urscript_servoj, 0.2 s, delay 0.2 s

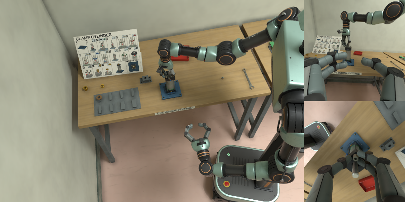R joints 43 -2 53 -1 -96 21, 628 -223 1045, -1 0 -100, 94 -35 -1, 13, tips 0 -16 146, 12 15 147, -12 15 147. L joints -11 11 84 114 -73 -20, 422 95 1080, 37 -92 11, -93 -37 0, 29, tips 0 24 129, 12 -23 131, -12 -23 131. Torso joints 943. Base. Camera 395 754 2317, 19 -52 -84, -97 -21 -9
servoj([0.7493, -0.0291, 0.9233, -0.0248, -1.6778, 0.3738]) # right
rq_move(228) # right
set_thumb([0.000, -0.016, 0.146]) # right
set_index([0.012, 0.015, 0.147]) # right
set_middle([-0.012, 0.015, 0.147]) # right
servoj([-0.1885, 0.1903, 1.4594, 1.9819, -1.2657, -0.3512]) # left
rq_move(196) # left
set_thumb([0.000, 0.024, 0.129]) # left
set_index([0.012, -0.023, 0.131]) # left
set_middle([-0.012, -0.023, 0.131]) # left
set_torso([0.943])
set_base([0.000, 0.000, 0.0000])

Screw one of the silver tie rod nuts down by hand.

servoj([0.7412, -0.0271, 0.9370, -0.0275, -1.6732, -0.3355]) # right
rq_move(227) # right
set_index([0.012, 0.014, 0.147]) # right
set_middle([-0.012, 0.014, 0.147]) # right
set_index([0.012, -0.022, 0.131]) # left
set_middle([-0.012, -0.023, 0.130]) # left
set_base([0.000, 0.000, 0.0001])
